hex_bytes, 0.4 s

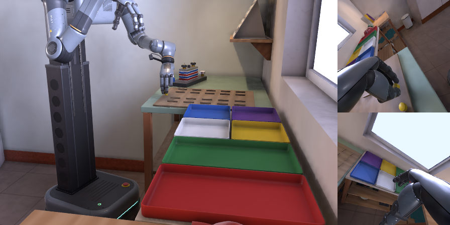R -154 37 1276, 0 100 0, 88 0 -48, 96, tips 17 -13 122, 29 106 123, 6 107 125, -18 107 121. L -21 353 1623, 1 100 0, 1 0 100, 8, tips 16 -31 124, 24 -57 125, 6 -55 125, -13 -40 67. Base. Camera 1198, 0 28 96, 100 0 0

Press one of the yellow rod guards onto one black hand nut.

8008008008008008000008008008008008008008008008008008008008038027AA800800800FFF8117807D17F38387E38008357DE7FF7FF7C7800800800
